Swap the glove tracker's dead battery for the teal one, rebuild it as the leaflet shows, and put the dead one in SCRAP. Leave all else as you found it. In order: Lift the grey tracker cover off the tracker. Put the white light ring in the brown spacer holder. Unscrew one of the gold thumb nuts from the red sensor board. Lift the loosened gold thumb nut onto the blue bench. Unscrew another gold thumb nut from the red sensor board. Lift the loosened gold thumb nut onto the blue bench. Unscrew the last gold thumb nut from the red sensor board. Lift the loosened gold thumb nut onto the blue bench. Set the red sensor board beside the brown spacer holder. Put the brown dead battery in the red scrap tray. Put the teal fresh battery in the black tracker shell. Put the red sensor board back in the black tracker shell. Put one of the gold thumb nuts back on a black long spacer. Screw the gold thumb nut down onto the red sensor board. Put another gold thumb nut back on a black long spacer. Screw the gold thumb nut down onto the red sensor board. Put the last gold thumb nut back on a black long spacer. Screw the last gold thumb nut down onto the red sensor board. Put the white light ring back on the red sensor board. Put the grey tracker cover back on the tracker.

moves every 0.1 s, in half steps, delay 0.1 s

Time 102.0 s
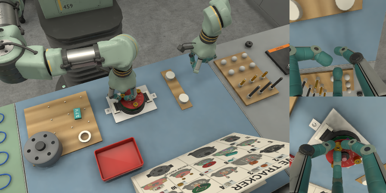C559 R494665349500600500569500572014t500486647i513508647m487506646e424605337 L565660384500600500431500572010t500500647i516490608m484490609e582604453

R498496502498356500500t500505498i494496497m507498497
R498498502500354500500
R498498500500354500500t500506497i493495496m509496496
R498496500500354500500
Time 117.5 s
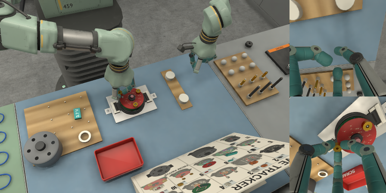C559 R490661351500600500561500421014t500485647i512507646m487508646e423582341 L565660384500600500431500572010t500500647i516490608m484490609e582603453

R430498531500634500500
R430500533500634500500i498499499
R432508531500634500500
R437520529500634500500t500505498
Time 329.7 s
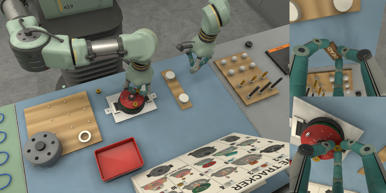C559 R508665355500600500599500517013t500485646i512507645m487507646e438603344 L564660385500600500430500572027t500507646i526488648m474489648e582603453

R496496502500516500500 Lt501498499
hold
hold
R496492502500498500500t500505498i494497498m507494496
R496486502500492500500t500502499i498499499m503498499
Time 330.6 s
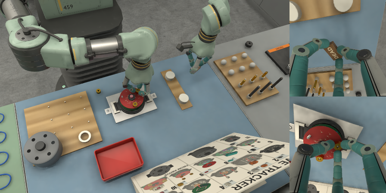C559 R508662355500600500596500529016t500484646i513508646m486508646e438600344 L564660385500600500430500572027t500507646i526488648m474489648e582603453

R498492502500364500500i503501500
R498496502500356500500t500498500
R498496502500354500500
R498498502498354500500t500499501i501501501
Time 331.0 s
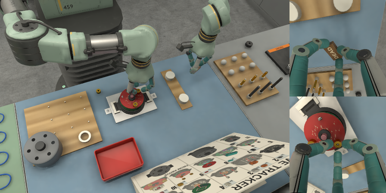C559 R508661355500600500554500584021t500481646i516509646m484509646e438597345 L564660385500600500430500572027t500507646i526488648m474489648e582603453

R498498500498354500500
R498496500500354500500m499500500e504492504
R496496502500354500500
R498496502500354500500
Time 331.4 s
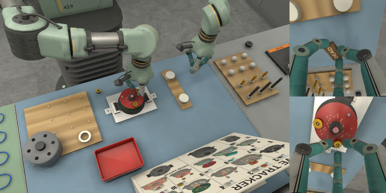C559 R508661355500600500459500591023t500480647i517510647m483510646e438593346 L564660385500600500430500572027t500507646i526488648m474489648e582603453

R496498502500354500500
R498498502500354500500
R498498502500354500500
R498496502500354498500
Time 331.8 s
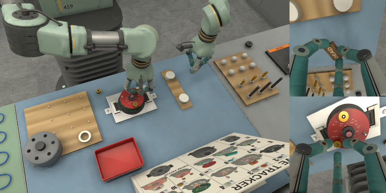C559 R508661355500600500404500527024t500480647i517510647m483510646e439591347 L564660385500600500430500572027t500507646i526488648m474489648e582603453

R496496502500354500500
R496498502500354500500
R498498502500354500500
R498498500500354500500
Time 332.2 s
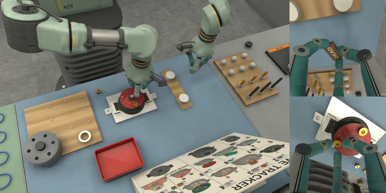C559 R508661355500600500412500452024t500480647i517510647m483510646e439589347 L564660385500600500430500572027t500507646i526488648m474489648e582603453

R498496502500354500500
R496496502500352500500
R496498502500352500500
R496500502500354500500
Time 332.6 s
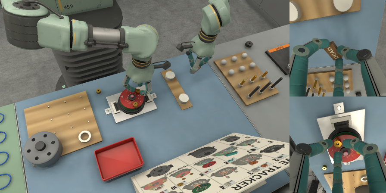C559 R508661355500600500492500400024t500480647i517510647m483510646e439587348 L564660385500600500430500572027t500507646i526488648m474489648e582603453

R498506500500354500500
R498512500500362500500
R498516500500402500500
R498514502
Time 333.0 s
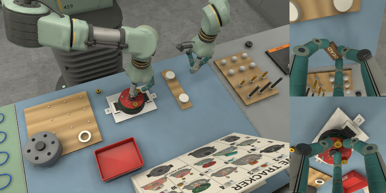C559 R508663355500600500570500429024t500480647i517510647m483510646e440587349 L564660385500600500430500572027t500507646i526488648m474489648e582603453

R498508502
hold
R496500502
hold
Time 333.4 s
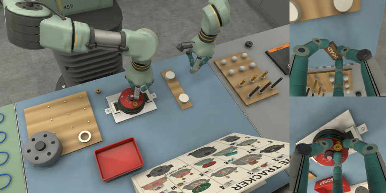C559 R508665355500600500579500438024t500480647i517510647m483510646e440588348 L564660385500600500430500572027t500507646i526488648m474489648e582603453

hold
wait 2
R498496502500504498500t500505500i496497500m504498500
R498496502500510498500
R498496502500526500500m504498500
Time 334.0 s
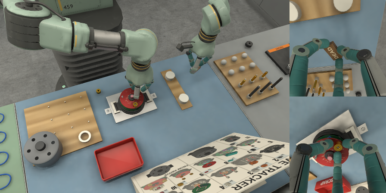C559 R508665355500600500577500436018t500484647i515508647m485508647e440588348 L564660385500600500430500572027t500507646i526488648m474489648e582603453

R496498502500546500500t500503498i496498498m504498498
R496498502500582500500t500506497i492496496m507496497
R496498502500614500500t500505497i493497496m505497497 Lm522504492
R498496502500636500500t500505498i492496496m506496497e502518496
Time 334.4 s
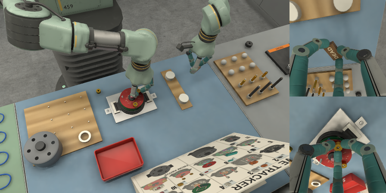C559 R508665355500600500553500415014t500486646i514507647m487508646e440588348 L564660385500600500430500572027t500507646i526488648m474489648e582603453

R498496502500644500500i490496495m507496496
R498496500500646498500t500506497i489495495m507495496
R498496500500648498500t500507497i488495494m508494495
R498498502500648500500
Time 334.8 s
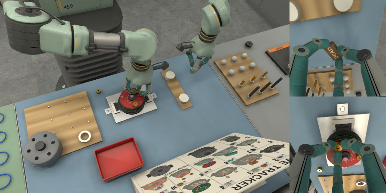C559 R508665355500600500470500405013t500486646i513507646m488507646e439590347 L564660385500600500430500572027t500507646i526488648m474489648e582603453

R498498502500648500500
R496496502500646500500m509496496
R496496502500646500500
R496496502500646500500
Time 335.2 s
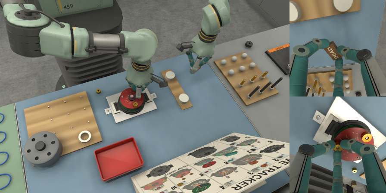C559 R508665355500600500404500473013t500486646i513507646m487507646e439592346 L564660385500600500430500572027t500507646i526488648m474489648e582603453

R498498502500646500500
R496496500500648500500
R496496500500648500500
R496496500500648500500t500506497i490497495m508495496
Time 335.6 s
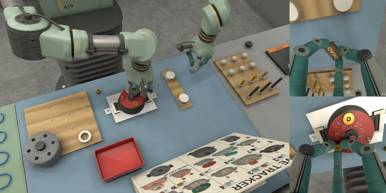C559 R508665355500600500413500548013t500486646i513506646m487507646e439594346 L564660385500600500430500572027t500507646i526488648m474489648e582603453

R496498502500646500500t500507497i489496495m509494495e500526496
R496498502500646500500
R496496502500638500500
R496496502500598500500m509495495
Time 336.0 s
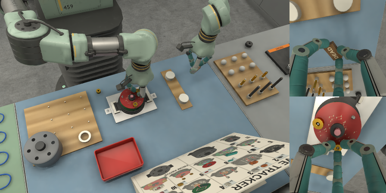C559 R508665355500600500492500600013t500486646i513507646m487507646e438598345 L564660385500600500430500572027t500507646i526488648m474489648e582603453

Rt500504498i492498497m506496497
R496496502500516500500i492498496
Rt500505498i491498496
Rt500506497i490497495m507494496 Li479505493
